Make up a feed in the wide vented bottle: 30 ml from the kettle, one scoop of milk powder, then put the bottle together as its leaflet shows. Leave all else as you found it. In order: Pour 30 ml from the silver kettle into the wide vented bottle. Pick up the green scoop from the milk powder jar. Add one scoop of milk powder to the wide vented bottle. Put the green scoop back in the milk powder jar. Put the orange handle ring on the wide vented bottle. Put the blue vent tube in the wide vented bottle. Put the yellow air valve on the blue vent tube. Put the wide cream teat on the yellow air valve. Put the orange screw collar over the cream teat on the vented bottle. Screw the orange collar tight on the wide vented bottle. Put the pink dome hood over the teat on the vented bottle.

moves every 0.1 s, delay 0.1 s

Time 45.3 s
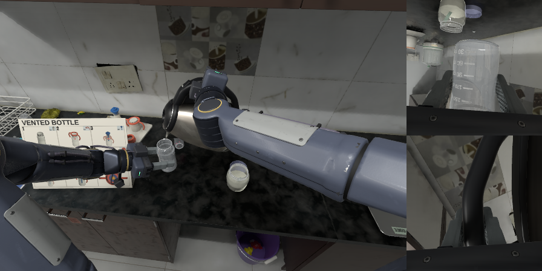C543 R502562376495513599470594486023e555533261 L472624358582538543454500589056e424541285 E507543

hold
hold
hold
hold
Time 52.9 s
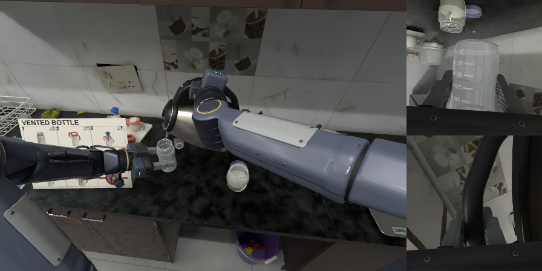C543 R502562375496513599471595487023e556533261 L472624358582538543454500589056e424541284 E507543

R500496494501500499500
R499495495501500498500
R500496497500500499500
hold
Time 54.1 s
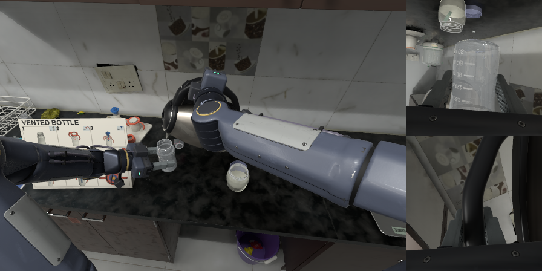C543 R502561374496512599472595487023e556533260 L472624358582538543454500589056e424541284 E507543

hold
hold
hold
hold
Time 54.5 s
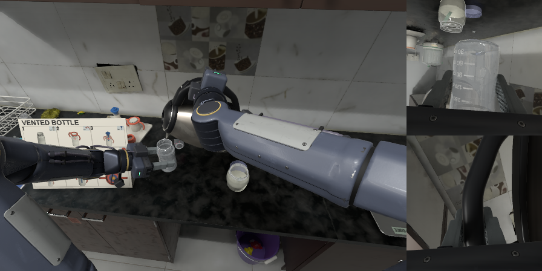C543 R502561374496512599472595487023e556533260 L472624358582538543454500589056e424541284 E507543

hold
hold
hold
hold
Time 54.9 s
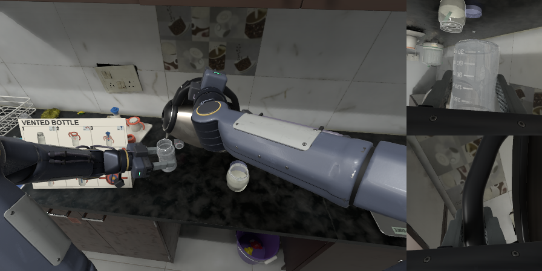C543 R502561374496512599472595487023e556533260 L472624358582538543454500589056e424541284 E507543

hold
hold
hold
hold
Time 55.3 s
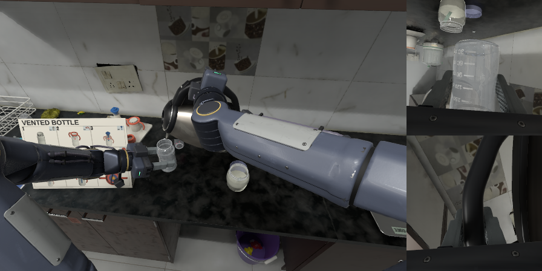C543 R502561374496512599472595487023e556533260 L472624358582538543454500589056e424541284 E507543

hold
hold
hold
hold
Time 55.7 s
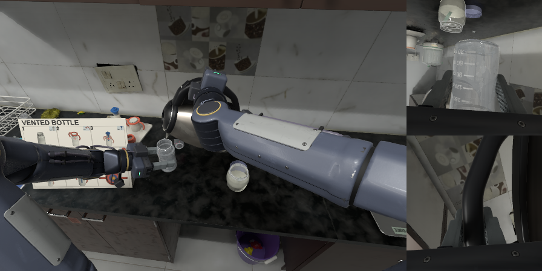C543 R502561374496512599472595487023e556533260 L472624358582538543454500589056e424541284 E507543

hold
hold
hold
hold
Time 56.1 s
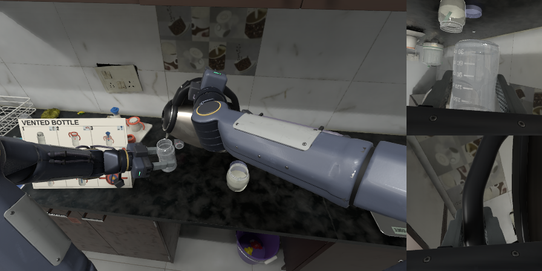C543 R502561374496512599472595487023e556533260 L472624358582538543454500589056e424541284 E507543

hold
hold
hold
hold
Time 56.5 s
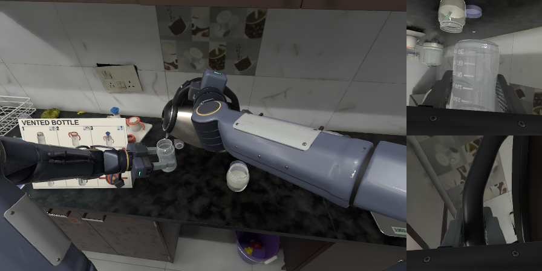C543 R502561374496512599472595487023e556533260 L472624358582538543454500589056e424541284 E507543

hold
hold
hold
R501496498500500499500
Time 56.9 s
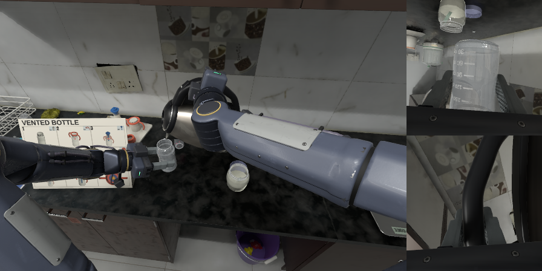C543 R502561374496512599472595487023e556533260 L472624358582538543454500589056e424541284 E507543

hold
R500496498500500499500
hold
hold
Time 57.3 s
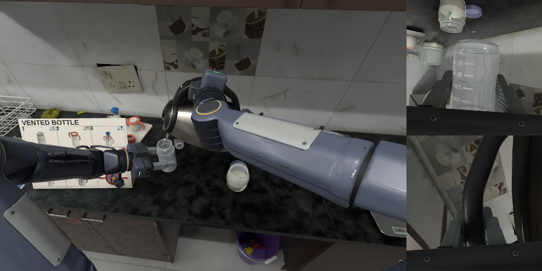C543 R502561374496512599473595487023e556533260 L472624358582538543454500589056e424541285 E507543

hold
hold
hold
hold
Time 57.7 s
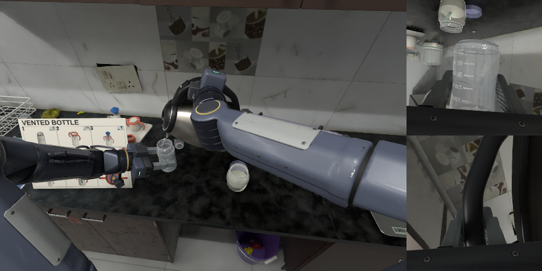C543 R501561374496512599473595487023e556533260 L472624358582538543454500589056e424541284 E507543

hold
hold
hold
hold
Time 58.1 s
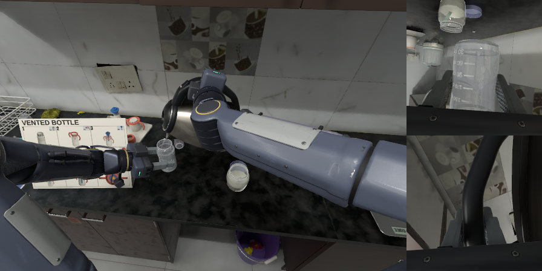C543 R501561374496512599473595487023e556533260 L472624358582538543454500589056e424541284 E507543

hold
hold
hold
hold
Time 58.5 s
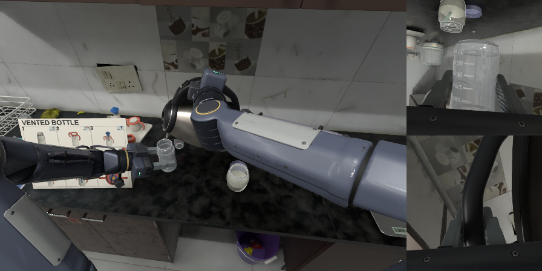C543 R501561374496512599473595487023e556533260 L472624358582538543454500589056e424541284 E507543

hold
hold
hold
hold
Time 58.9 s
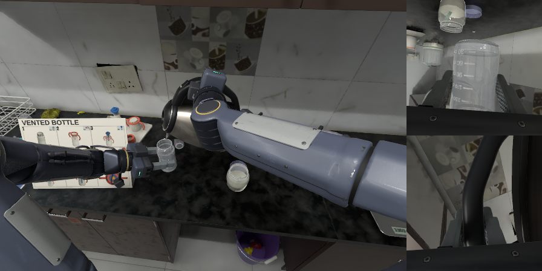C543 R501561374496512599473595487023e556533260 L472624358582538543454500589056e424541284 E507543

hold
hold
hold
hold
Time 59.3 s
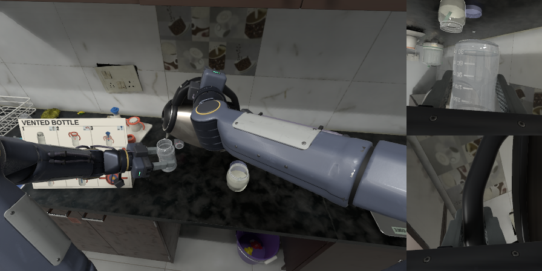C543 R501561374496512599473595487023e556533260 L472624358582538543454500589056e424541284 E507543

hold
hold
R500496498500500499500
hold
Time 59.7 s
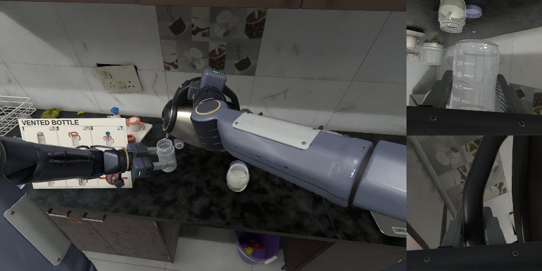C543 R501561374496512599473595487023e556533260 L472624358582538543454500589056e424541284 E507543

hold
hold
hold
hold
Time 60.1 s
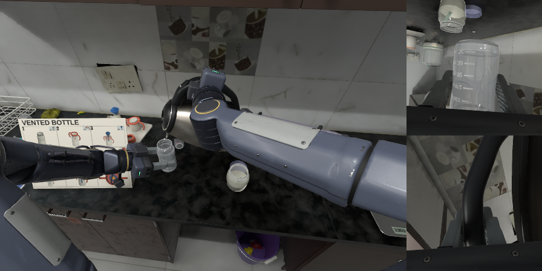C543 R501560374496512599474596487023e556533260 L472624358582538543454500589056e424541284 E507543

hold
hold
hold
hold
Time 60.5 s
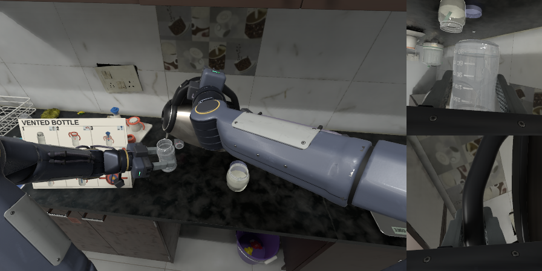C543 R501561374496512599474596487023e556533260 L472624358582538543454500589056e424541284 E507543

hold
hold
hold
hold
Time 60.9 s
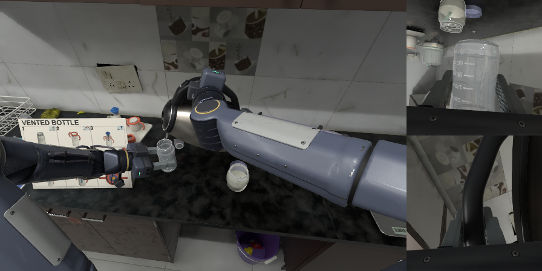C543 R501560374496512599474596487023e556533260 L472624358582538543454500589056e424541284 E507543

hold
R508503500499500504500
R516509502498500509500
R522511503497501512500
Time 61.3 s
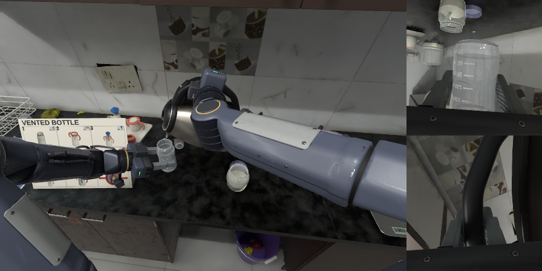C543 R502561374495512599471595487023e556533260 L472624358582538543454500589056e424541285 E507543

R523510505496500513500
R525509506495500514500
R527507504496501514500
R529507504496501515500
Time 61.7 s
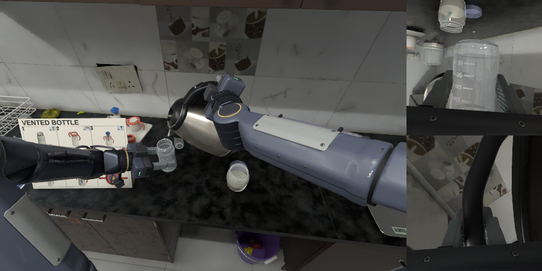C543 R513567377492516598451585482023e563533259 L472624358582538543454500589056e424541284 E507543

R529506506496500516500
R529507505495501517500
R527506504496502517500
R521508503496503517500
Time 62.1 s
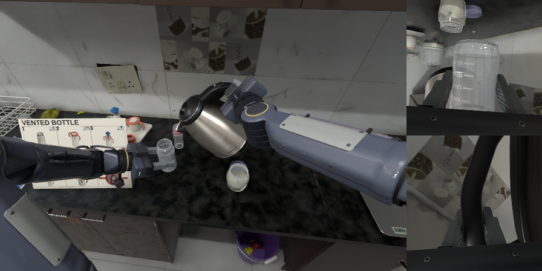C543 R524571380489519598434572479023e568534258 L472624358582538543454500589056e424541284 E507543

R517507500497505517500
R514508500497505518500
R513507499497505518500
R513508500497505518500
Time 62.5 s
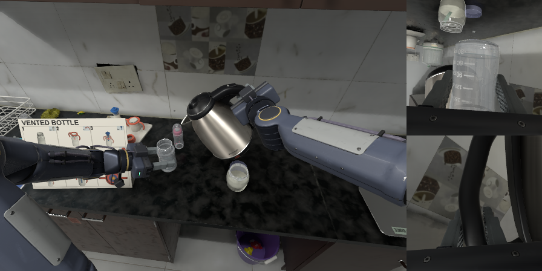C543 R532576381491521597418555481025e570535259 L472624358582538543454500589056e424541284 E507543

R512507500497505518500
R511508500497505518500
R511509502497505519500
R509509503497505519500
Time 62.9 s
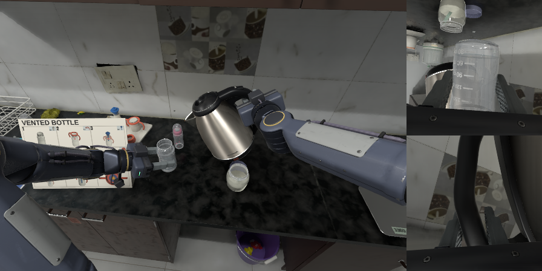C543 R536580382494522597407535486029e571535260 L472624358582538543454500589056e424541284 E507543

R509508504497506518500
R508513513498506517500
R509517523500507515500
R507519531500508513500
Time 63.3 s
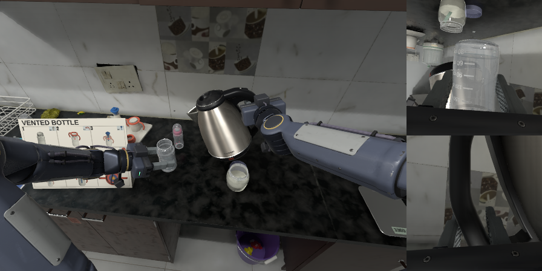C543 R540586387497523597401515494031e570537268 L472624358582538543454500589056e424541285 E507543

R503520534500509513500
R500521536500509514500
R500518536500508513500
R501517536501508513500
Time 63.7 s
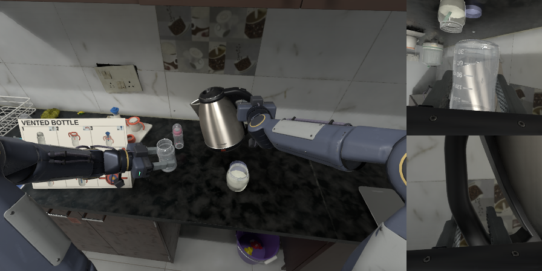C543 R542596400506523597400503505032e566541282 L472624358582538543454500589056e424541284 E507543

R501518536501508514500e490526540
R500520536501508514500e490529539
R501519535501507513500e489529535
R499522529501506513500e490528532
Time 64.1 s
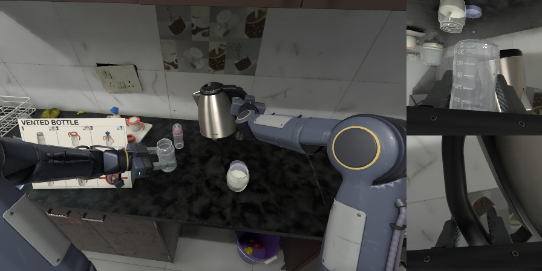C543 R542606419516524596403488519033e558554301 L472624358582538543454500589056e424540284 E507543

R499524523501505512500e492527528
R498524516501503509500e494525524
R497524511501502507500e497524520
R497524507
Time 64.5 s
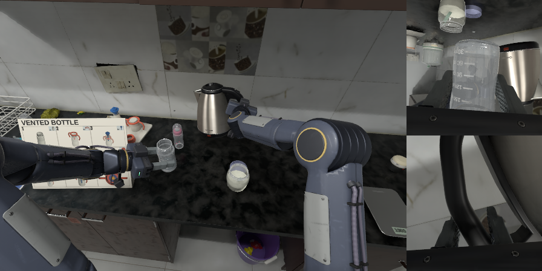C543 R542619429521525595405480526034e555565311 L472624358582538543454500589056e424540284 E507543

R498527506501500506500
R497528504501501506500
R497528504501501506500
R498520504
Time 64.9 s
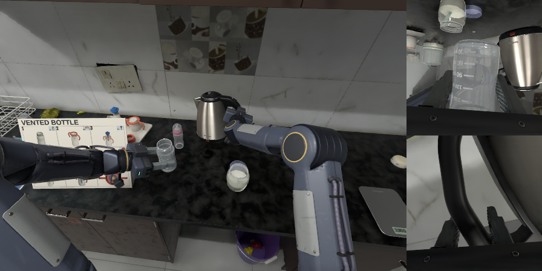C543 R541632432522525594406479527035e553574317 L472624358582538543454500589056e424540283 E507543

R499513502501500506500
R499504499
R499498498
R500496498502500506500
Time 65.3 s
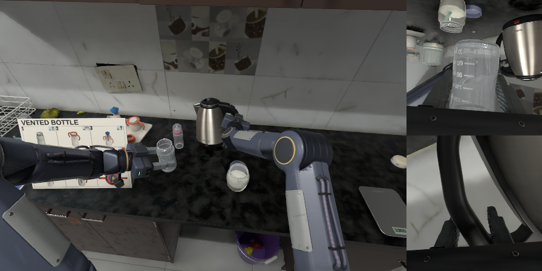C543 R540639433522525594406478527035e552577319 L472624358582538543454500589056e424540283 E507543

R500496498
hold
hold
R501496499502500505500
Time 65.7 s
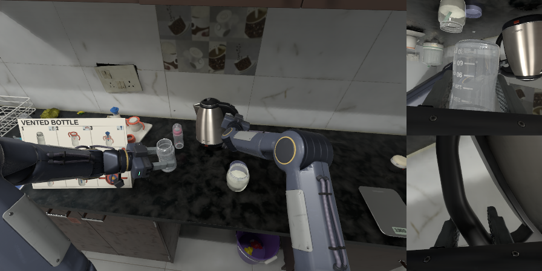C543 R540638433521525595407477527035e553577319 L472624358582538543454500589056e424540283 E507543

R501497498503500505500
R502501498504499505500
R502506497505498505500
R505509498507497504500
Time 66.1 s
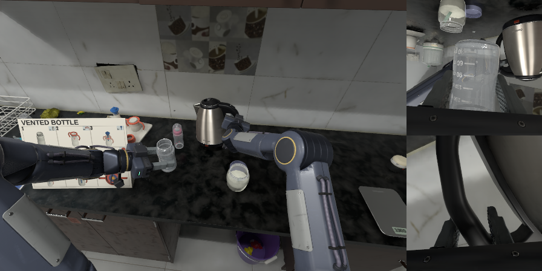C543 R541640433520521596406475525035e554579320 L472624358582538543454500589056e424540284 E507543

R505510499507497504500
R503511498504498500500
R502509497502499499500
R504506497501499499500
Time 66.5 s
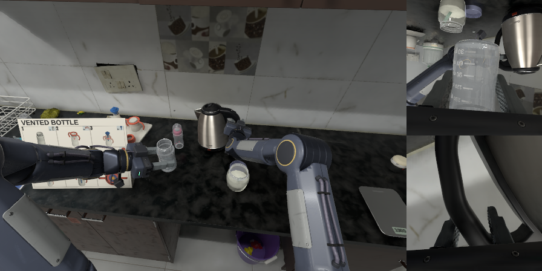C543 R542645433517514598405478520035e556584322 L472624358582538543454500589056e424540284 E507543

R507509498499498498500
R507509498499498497500
R506509498500498497500
R504506498
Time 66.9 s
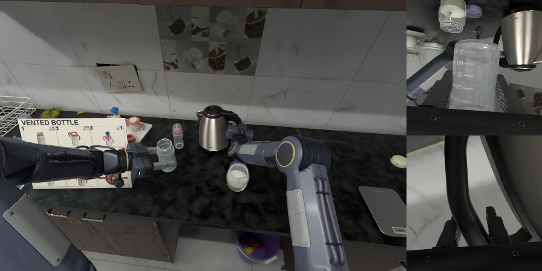C543 R545648433515513598403482517031e557586323 L472624358582538543454500589056e424540284 E507543

R503503499500500500512
hold
hold
R500499498499500501500
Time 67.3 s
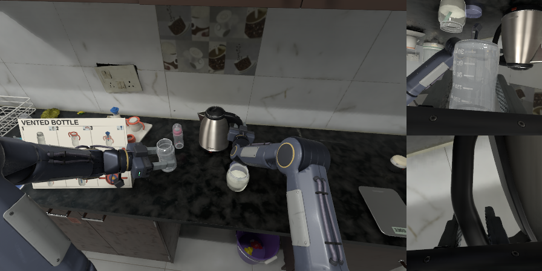C543 R546650433514512598402484516029e558587324 L472624358582538543454500589056e424540284 E507543

hold
R501501498
hold
hold
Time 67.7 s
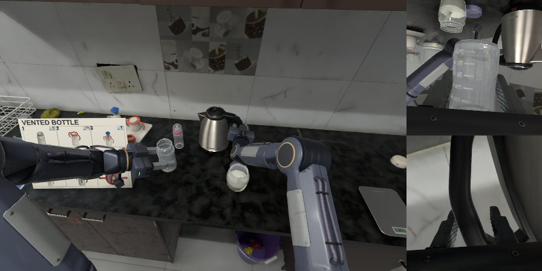C543 R546649433514513598403484516042e558587323 L472624358582538543454500589056e424541284 E507543

hold
hold
hold
R500500499
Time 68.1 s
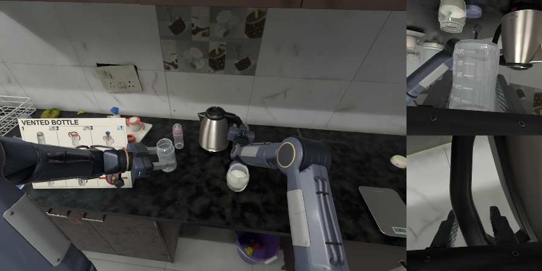C543 R546650433514513598403484516042e558587323 L472624358582538543454500589056e424540284 E507543

hold
R500499499
hold
hold
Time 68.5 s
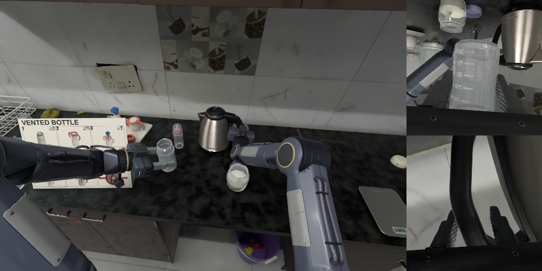C543 R546650433514513598403484516042e558587323 L472624358582538543454500589056e424540284 E507543

R501500498497501499500
R501501498493502498500
R502501498489502496500
R502502497487502495500
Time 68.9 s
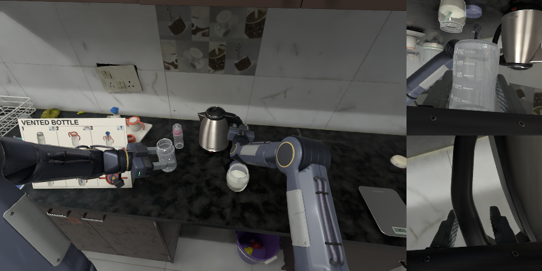C543 R546650433516519597403487518042e556584322 L472624358582538543454500589056e424540284 E507543

R502503496486502495500
R502502495485502496500
R502501493485502498500
R500499491486501500500
